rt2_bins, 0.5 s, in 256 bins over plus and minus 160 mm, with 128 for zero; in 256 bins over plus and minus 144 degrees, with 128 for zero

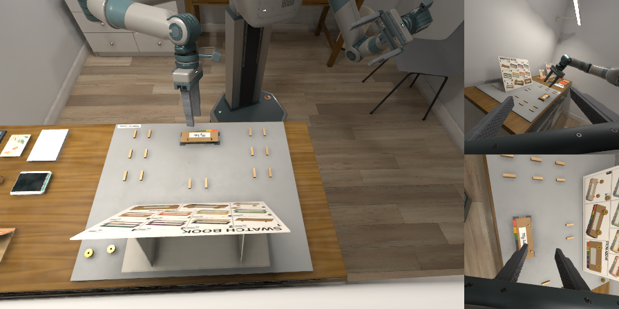R 486 -504 147, 34 -13 -93, 77 -53 36, 61. L 513 99 284, 9 -99 -7, -91 -11 39, 128. Base. Camera 981 -592 722, -47 22 -86, 40 92 2

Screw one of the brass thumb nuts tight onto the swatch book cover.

0 128 128 131 127 128 127 133 128 128 128 128 128 128 0 128 128 128
